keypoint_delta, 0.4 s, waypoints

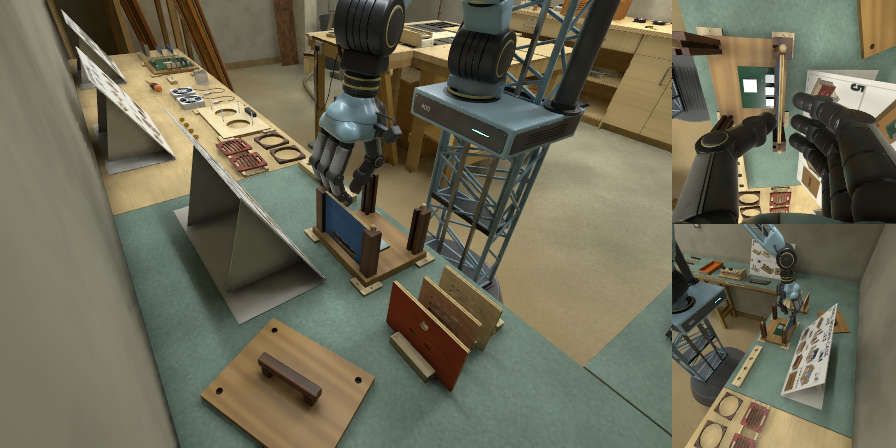R 30 367 591, -8 100 -4, -84 -9 -54, 17, tips 0 -21 175, 30 19 178, 0 19 178, -30 19 178. Base. Camera 554, 2 62 79, 100 -2 0

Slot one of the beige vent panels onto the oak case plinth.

R607500405500499501500499501t500500500i500500500m500500500r500500500 B500500500
